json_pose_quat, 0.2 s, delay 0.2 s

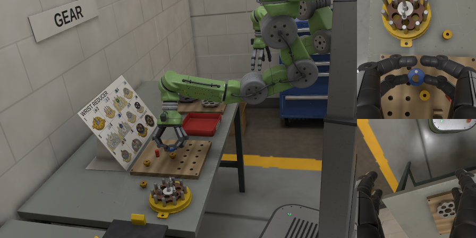R 377 -372 144, 0 0 -100, 0 100 0, 126, tips 18 -74 147, 18 74 147, -18 74 147, -18 -74 147. L 402 474 88, -15 45 -88, 95 30 0, 3, tips 19 12 127, 18 -7 126, -18 -20 130, -18 20 130. Base. Camera -320 1330 761, 55 -71 -44, -82 -55 -14
{"right": {"position": [0.377, -0.372, 0.144], "rotation": [0.001, 0.000, -1.000, 0.000], "gripper": 0.126, "thumb": [0.018, -0.074, 0.147], "index": [0.018, 0.074, 0.147], "middle": [-0.018, 0.074, 0.147], "ring": [-0.018, -0.074, 0.147]}, "left": {"position": [0.402, 0.474, 0.088], "rotation": [0.197, -0.572, -0.783, -0.142], "gripper": 0.003, "thumb": [0.019, 0.012, 0.127], "index": [0.018, -0.007, 0.126], "middle": [-0.018, -0.020, 0.130], "ring": [-0.018, 0.020, 0.130]}, "base": [0.000, 0.000, 0.000]}

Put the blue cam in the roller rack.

{"right": {"position": [0.376, -0.372, 0.144]}, "left": {"position": [0.442, 0.386, 0.088], "rotation": [0.195, -0.572, -0.784, -0.140], "gripper": 0.004, "thumb": [0.019, 0.013, 0.128], "middle": [-0.018, -0.009, 0.125], "ring": [-0.018, 0.009, 0.125]}}
